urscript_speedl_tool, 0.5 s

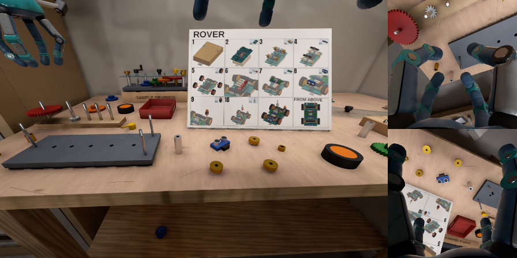R 76 -43 176, 0 100 0, -94 0 33, 126, tips 0 -73 123, 72 0 123, 0 72 123, -72 0 123. L -342 14 340, 0 100 0, 92 0 38, 45, tips 0 33 124, 25 0 124, 0 -25 124, -25 0 124. Base. Head 19 29. Camera 203, 0 48 88, 100 0 0

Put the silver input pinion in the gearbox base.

speedl(in_tool([0.000, 0.000, 0.000, 0.00, 0.00, 0.00]), a=5) # right
rq_move(0) # right
set_thumb([0.000, 0.000, 0.000]) # right
set_index([0.000, 0.000, 0.000]) # right
set_middle([0.000, 0.000, 0.000]) # right
set_ring([0.000, 0.000, 0.000]) # right
speedl(in_tool([0.100, -0.010, 0.110, 0.00, 0.00, -0.64]), a=5) # left
rq_move(191) # left
set_thumb([0.000, -0.010, -0.001]) # left
set_index([-0.007, 0.000, -0.001]) # left
set_middle([0.000, 0.007, -0.001]) # left
set_ring([0.007, 0.000, -0.001]) # left
set_base([0.000, 0.000, 0.000])
set_head([0.00, 0.00])
